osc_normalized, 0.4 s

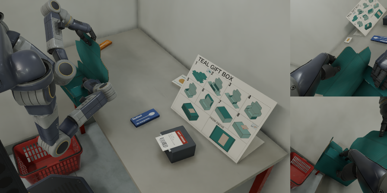R 379 93 856, 2 41 -91, 5 91 41, 62, tips 7 38 123, 21 109 123, 4 121 118, -13 107 121, -28 105 102. L 468 207 1063, 9 -2 -100, -93 36 -9, 0, tips 17 -62 119, 21 -75 126, 4 -67 127, -12 -65 121, -27 -87 110. Base. Camera -60 -914 1774, 47 59 -66, 78 -62 0

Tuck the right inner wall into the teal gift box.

[0.003, -0.001, -0.020, -0.047, 0.001, 0.001, -0.25, 0.000, 0.000, 0.000, 0.000, 0.000, 0.000, 0.000, 0.000, 0.000, 0.001, 0.005, 0.010, 0.000, 0.000, 0.000, 0.000, 0.000, 0.000, 0.000, 0.000, 0.000, 1.00, 0.000, 0.000, 0.000, 0.000, 0.000, 0.000, 0.000, 0.000, 0.000, 0.000, 0.000, 0.000, 0.000, 0.000, 0.000, 0.000, 0.000, 0.000]
